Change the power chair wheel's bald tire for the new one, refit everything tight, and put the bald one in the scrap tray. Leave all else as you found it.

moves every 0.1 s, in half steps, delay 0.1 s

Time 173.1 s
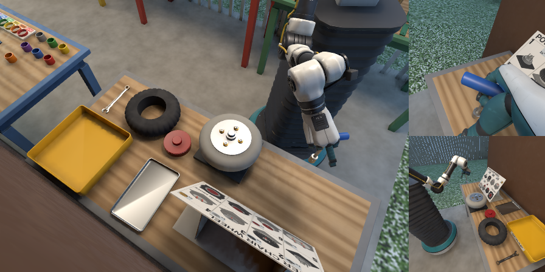C559 R589661336538592509521501402067t515488623i521534576m504606625r489539558l478539554e580650426

R542576487498488500500
R519596496
R504602500
R500602502
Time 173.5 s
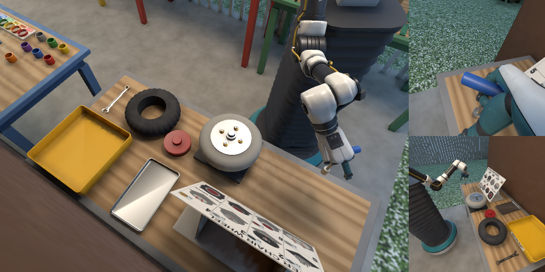C559 R597682333537592512529501404067t515488623i521534576m504606625r489539558l478539554e584651428

R500594502
R502556502
hold
R502496502
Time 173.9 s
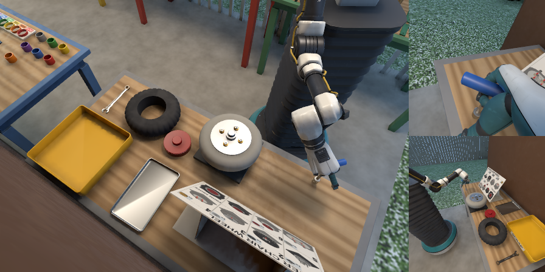C559 R597695333538592512528500404067t515488623i521534576m504606625r489539558l478539554e585652429

hold
hold
hold
R502504502502500502500
R502512502504502502500
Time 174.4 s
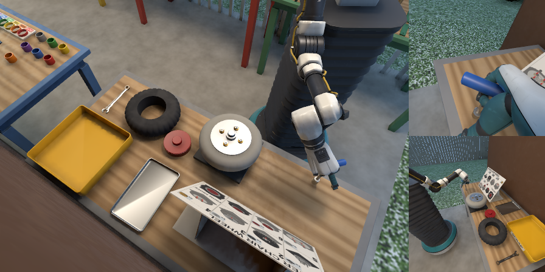C559 R597695334537592511528500404067t515488623i521534576m504606625r489539558l478539554e585652429

R502512502
R502506504500500500500
R502504504
R502504502
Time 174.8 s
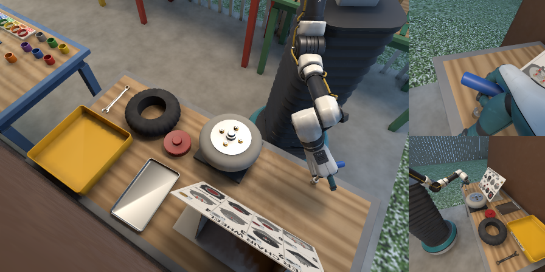C559 R597698334537592512527502404067t515488623i521534576m504606625r489539558l478539554e585652429

hold
hold
Rt500510502i500501515m500494500r501496517l502494510
Rt500516501i500522543m500488500r499519553l502499537
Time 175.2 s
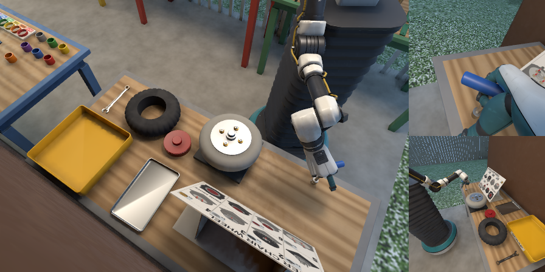C559 R597698334537592512527502404066t515488623i521534576m504606625r489539558l478539554e585652429

Rt500515501i500538547m500488500r498552561l498527554
Rt500505500m500488500l492559542
Rt500502500m500495500r499539514
R504498502t500502500i500517502m500501500
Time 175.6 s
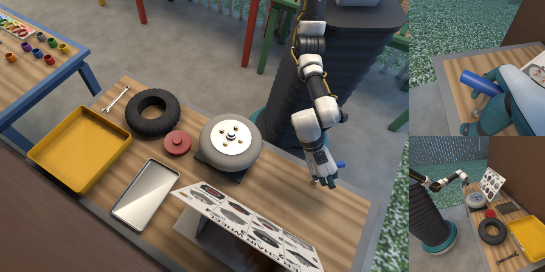C559 R597699334537592512528502404062t515503624i521569625m504592625r487584621l474574611e585652429

Rt500502500i500519500m500499500
Rm500498500
Ri500509500
hold
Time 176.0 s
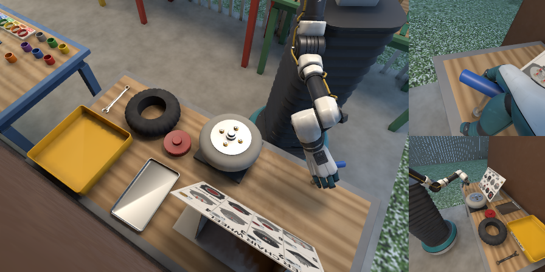C559 R597699334537592512528502404069t515504624i521588625m504590625r487590622l472591609e585652429

hold
R502480502
R502460504
R504436504
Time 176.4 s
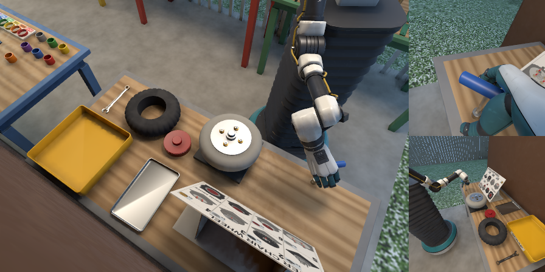C559 R597695334537592512528502404070t515504624i521589626m504590625r487590622l472591609e585652429

R504422504
R502410500
R494410499500502500500
R465432510501512506500
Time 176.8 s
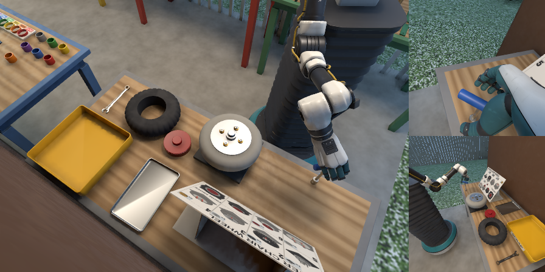C559 R596677334537592512527502404070t515504624i521589626m504590625r487590622l472591609e585651427

R435460523503522512500
R418484531502528514500
R409496536502532514500
R409500536502532516500
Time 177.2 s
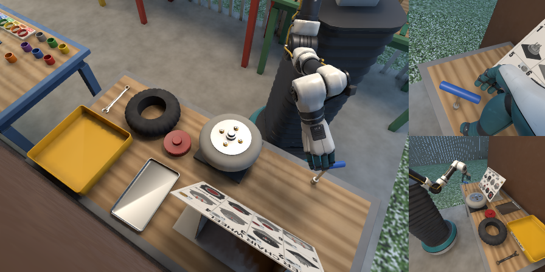C559 R579673339530595507507505400070t515504624i521589626m504590625r488590622l472591609e577654433

R407498536502532518500
R408496534500532516500
R408496534500534516500
R408496532502532518500
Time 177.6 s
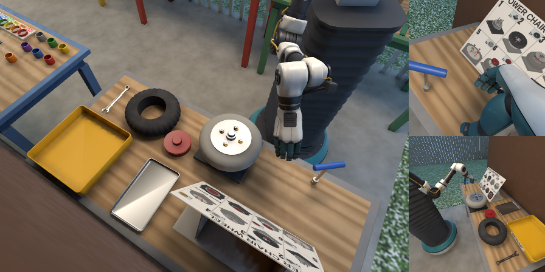C559 R558673346519598501481505402070t515504624i521589626m504590625r488590622l472591609e566656442

R408496532502532518500
R404498532502534516500
R406504532502532516500
R414518531502528516500
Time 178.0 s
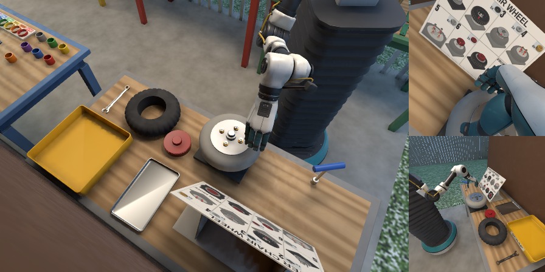C559 R534674354505600500455502411070t515504624i521589626m504590625r488590622l472591609e555654449

R429530526502526514500
R462522516501516508500
R489506507
hold
